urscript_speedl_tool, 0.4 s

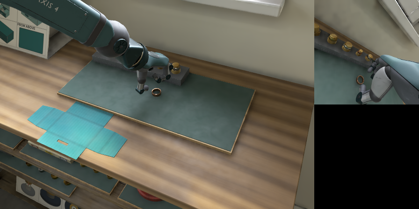R -33 540 610, 0 100 0, 79 0 62, 26, tips 16 17 108, 16 74 108, 6 43 74. Camera 584, -4 71 71, 100 5 0

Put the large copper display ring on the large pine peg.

speedl(in_tool([0.001, 0.008, 0.020, 0.00, 0.00, 0.00]), a=5)
rq_move(200)
set_thumb([0.001, 0.006, -0.001])
set_index([0.000, -0.006, -0.001])
set_middle([0.000, 0.000, 0.000])
